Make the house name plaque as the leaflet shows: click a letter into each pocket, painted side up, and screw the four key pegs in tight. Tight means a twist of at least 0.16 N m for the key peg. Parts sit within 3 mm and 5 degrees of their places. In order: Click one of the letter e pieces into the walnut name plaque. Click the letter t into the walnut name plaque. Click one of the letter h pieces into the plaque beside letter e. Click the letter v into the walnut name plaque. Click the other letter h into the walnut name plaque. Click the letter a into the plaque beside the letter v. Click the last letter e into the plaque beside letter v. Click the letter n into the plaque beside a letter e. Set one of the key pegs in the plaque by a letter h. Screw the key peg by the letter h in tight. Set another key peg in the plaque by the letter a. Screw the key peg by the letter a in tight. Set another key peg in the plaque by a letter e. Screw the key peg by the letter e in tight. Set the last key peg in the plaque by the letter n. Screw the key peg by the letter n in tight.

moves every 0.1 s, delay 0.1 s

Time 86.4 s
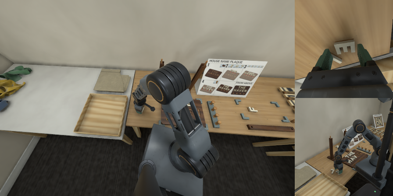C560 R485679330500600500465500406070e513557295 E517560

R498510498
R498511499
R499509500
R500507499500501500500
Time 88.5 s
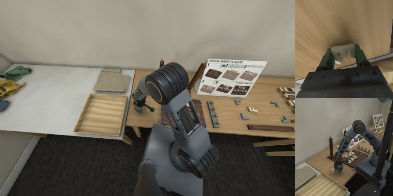C560 R485679329500600500464500407055e513557295 E517560

hold
hold
hold
R500495500502497501500
R500489501504493503500
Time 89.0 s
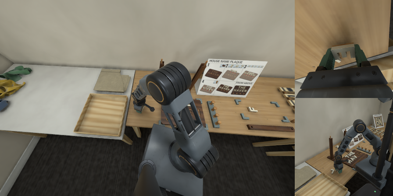C560 R485678329500600500465500406055e513556294 E517560

R501479502508486505500
R502471504511480506500
R506462506514475506500
R511456508516471504500
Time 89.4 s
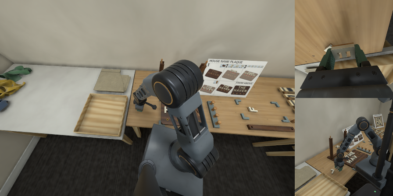C560 R485668330491599512487511401055e521547285 E517560

R517455510517469501500
R523457511518469497500
R530462512517469493500
R536466513517469490500
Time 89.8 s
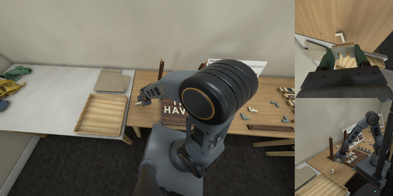C560 R494649334481593531531536412055e535538271 E517560

R542472513515470487500
R546478512513471484500
R549485509512472481500
R551490507510472479500
